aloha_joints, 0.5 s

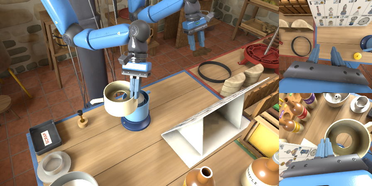R joints -31 15 97 -28 -101 -106, 539 -58 272, 38 -31 -87, -76 -64 -10, 4. L joints 20 -3 129 0 -106 151, 434 344 302, 32 12 -94, -13 -98 -17, 39. Torso joints 815. Base. Camera 987 -316 776, -61 38 -69, 52 85 1
[0.347, -0.046, 2.243, -0.005, -1.845, 2.637, 0.41, -0.546, 0.268, 1.697, -0.491, -1.760, -1.841, 0.05, 0.815, 0.000, 0.000, 0.000]

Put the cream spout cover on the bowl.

[0.345, -0.047, 2.244, -0.006, -1.845, 2.638, 0.41, -0.745, 0.326, 1.644, -0.527, -1.851, -1.686, 0.00, 0.815, 0.000, 0.000, 0.000]
